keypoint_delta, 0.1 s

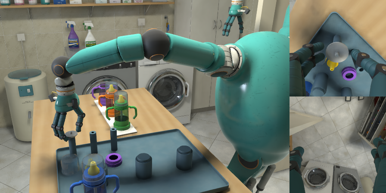R 499 243 1577, 0 100 0, -79 0 -62, 126, tips 0 -75 146, 12 74 147, -12 74 147. L -259 475 851, 0 100 0, 55 0 83, 50, tips 0 34 146, 12 -33 147, -12 -33 147. Base. Camera 580, 0 37 93, 100 0 0

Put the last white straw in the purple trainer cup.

L501500499494500492505500508t500495500i500505500m500506500 B500500500
